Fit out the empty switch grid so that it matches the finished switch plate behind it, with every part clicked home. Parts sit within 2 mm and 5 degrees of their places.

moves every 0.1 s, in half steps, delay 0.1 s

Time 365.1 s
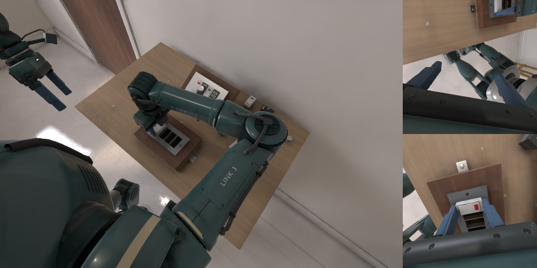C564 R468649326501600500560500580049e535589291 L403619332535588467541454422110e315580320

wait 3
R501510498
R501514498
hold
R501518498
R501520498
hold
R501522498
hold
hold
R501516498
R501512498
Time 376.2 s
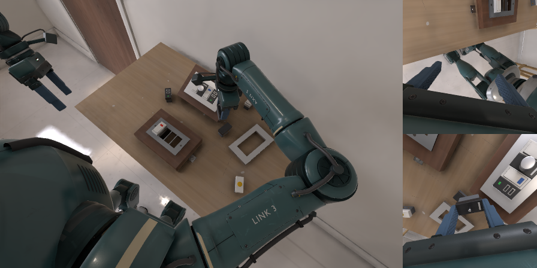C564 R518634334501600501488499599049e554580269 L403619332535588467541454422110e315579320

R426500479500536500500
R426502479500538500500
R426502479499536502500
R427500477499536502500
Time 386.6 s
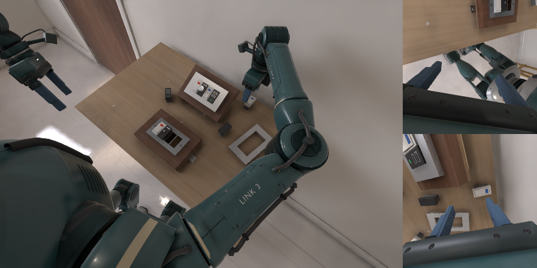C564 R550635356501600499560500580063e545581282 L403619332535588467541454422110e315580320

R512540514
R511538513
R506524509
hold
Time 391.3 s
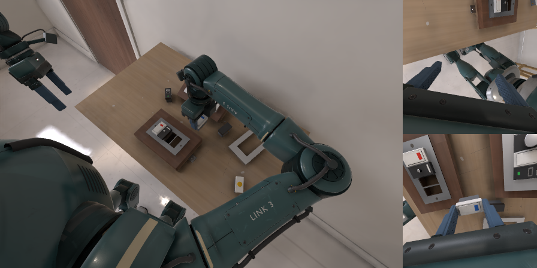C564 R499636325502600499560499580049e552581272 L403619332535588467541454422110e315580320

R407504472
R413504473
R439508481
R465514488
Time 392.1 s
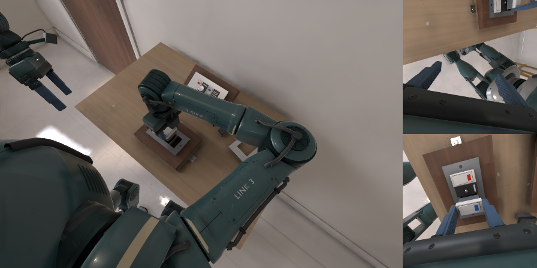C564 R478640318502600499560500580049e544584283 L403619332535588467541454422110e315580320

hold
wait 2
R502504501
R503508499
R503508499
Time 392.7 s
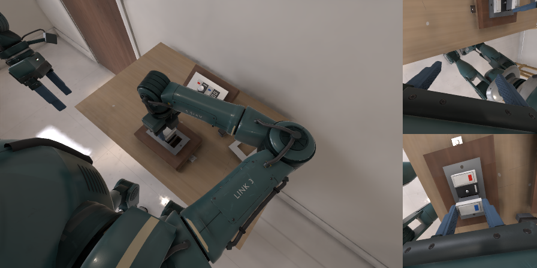C564 R478640318502600499560500580049e544584283 L403619332535588467541454422110e315580320

R500508500
R500508500
R500508500
hold
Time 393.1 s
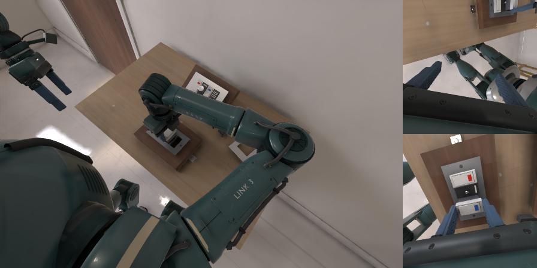C564 R478642318502600499560500580049e544585283 L403619332535588467541454422110e315580320

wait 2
R498500499
R498502499500498500500
R498504499
R500506500
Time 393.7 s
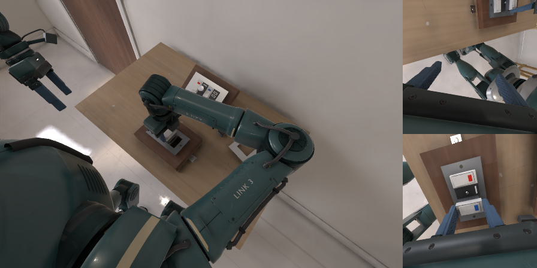C564 R478643318502600499559500580049e544586283 L403619332535588467541454422110e315580320

R500506500
R500504500
R500502500
hold
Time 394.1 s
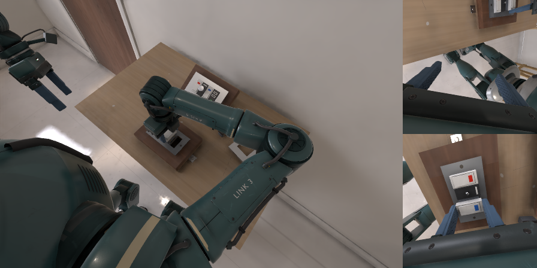C564 R478644318502600499559500581049e544586283 L403619332535588467541454422110e315580320

hold
R501504498
R503508499
R502510501
R500510500
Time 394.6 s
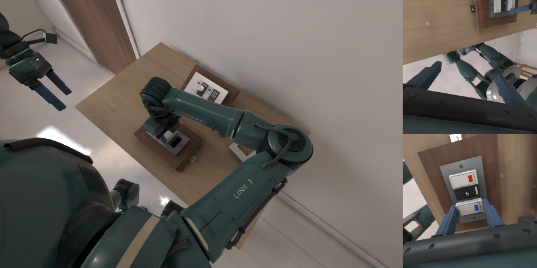C564 R478645318502600499559500581049e544587282 L403619332535588467541454422110e315580320

R501510498500500500500
R501512498
R501512498
R500512500
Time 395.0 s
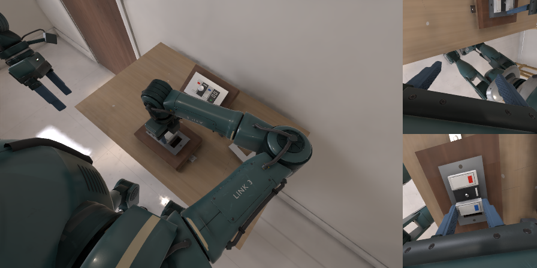C564 R478647318501600499559500581049e544588282 L403619332535588467541454422110e315580320

R500512500
R501514498e500500500
R501518498
R501518498
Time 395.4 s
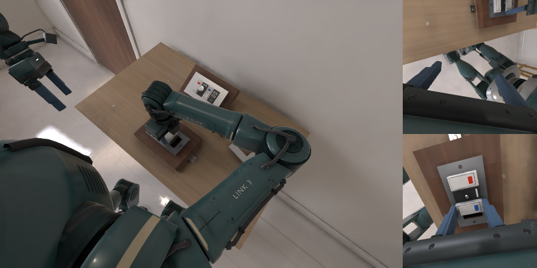C564 R478648318502600499559500581049e544588282 L403618332535588467541454422110e315580320

R501514498
hold
hold
hold
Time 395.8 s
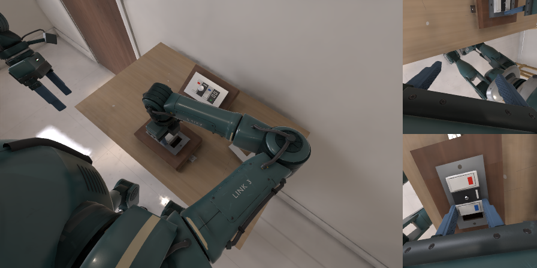C564 R478649318502600499559500581049e544588282 L403619332535588467541454422110e315579320

R501510498
R501512498
R501516498
R501518498
R501522498
R501524498
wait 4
R501520498
R501516498
R501512498
R501508498
R501504498
R501502498
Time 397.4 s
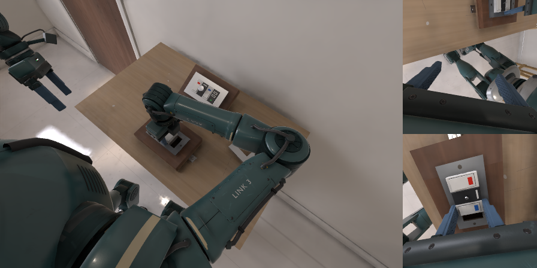C564 R478649318502600499559500581049e544588282 L403619332535588467541454422110e315580320

R501498498
R501494498
hold
hold
R501494498500500500515
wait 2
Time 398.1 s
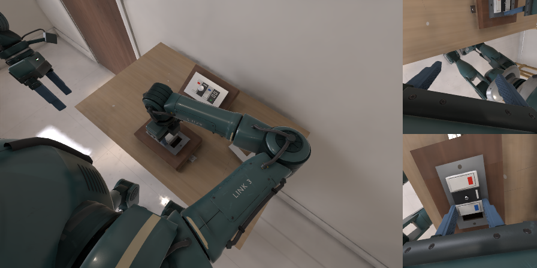C564 R478649318501600499559500581054e544588282 L403618332535587467541454422110e315579320

R500500500
R500486500
R500460500
R500454500
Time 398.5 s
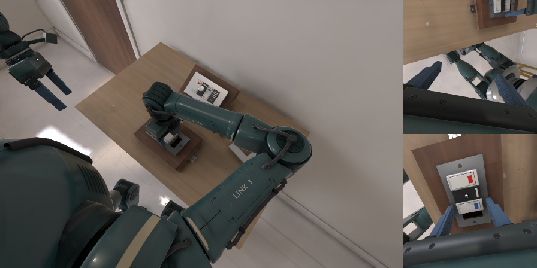C564 R478646318501600499559500581064e545586282 L403619332535588467541454422110e315579320

R500474500
hold
hold
R494484529500488500500
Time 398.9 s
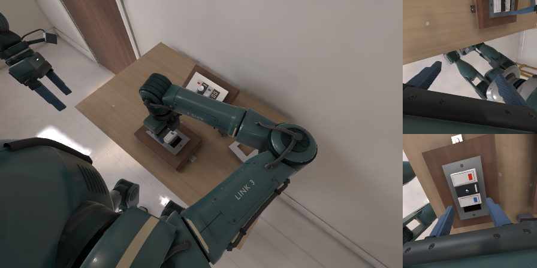C564 R478641318501600499559500581064e545584282 L403619332535588467541454422110e315579320

R490470559500474500500
R489478573500468500500
R490494571500468500500
R492502570500470500500
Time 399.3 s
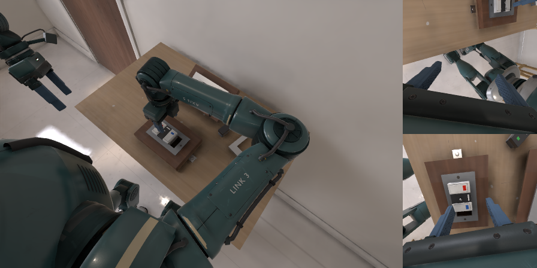C564 R476637329502600499544500590064e538582289 L403619332535588467541454422110e315579320

R492502570500470500500
R490502571501470498500
R490502571503470499500
R492502570502468501500
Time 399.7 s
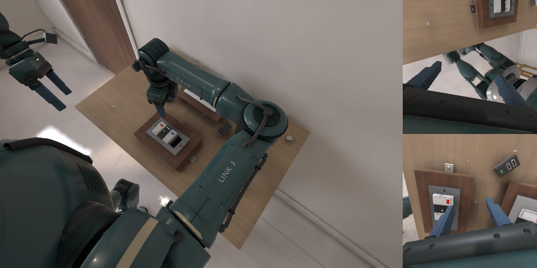C564 R474638344502600499522500597064e530582296 L403619332535588467541454422110e315579320

R492502570502468501500
R491502569500470500500
R490504566500472500500
R494512552503478499500
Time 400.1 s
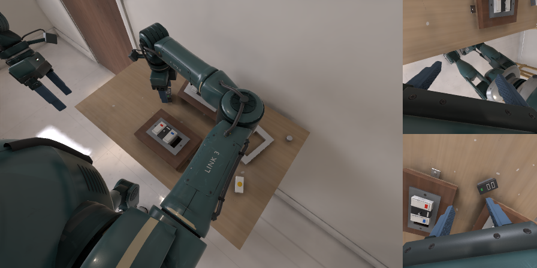C564 R473638359502600499500501600064e518582302 L403619332535588467541454422110e315579320

R495524535503484499500
R499528525502488501500
R498526522500490500500
R499516513
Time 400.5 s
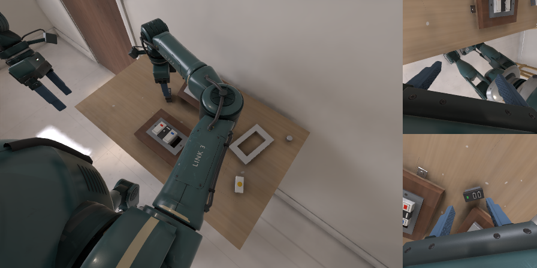C564 R472643367501600500488500599064e512585305 L403619332535588467541454422110e315579320

R499506506
hold
R500500500
R498502499
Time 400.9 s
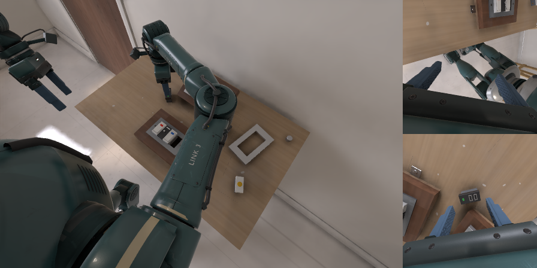C564 R472644368502600500486500599064e511585305 L403619332535588467541454422110e315579320

R498516499
R498532499
R500538500502500501500
R498536499
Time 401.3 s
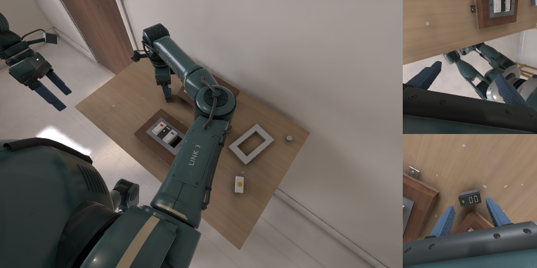C564 R472647368502600500486500599064e511587305 L403619332535588467541454422110e315579320

R500528500
R499520502
R499514502
R498512499
